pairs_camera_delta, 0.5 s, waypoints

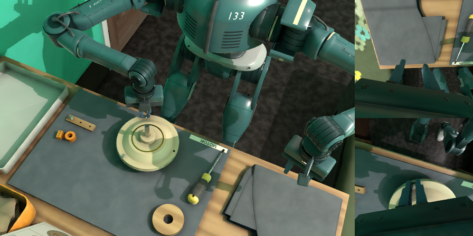R -104 -14 1243, -4 53 85, 100 -5 8, 10. L 310 148 1011, -4 55 84, -77 -55 32, 40. Base. Camera 1104, 4 -55 -83

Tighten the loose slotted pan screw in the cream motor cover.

R: position x=+1 y=+2 z=+0 rotation rx=-0.5 ry=+3.3 rz=+5.4 grip=+15 | L: position x=+0 y=+0 z=+0
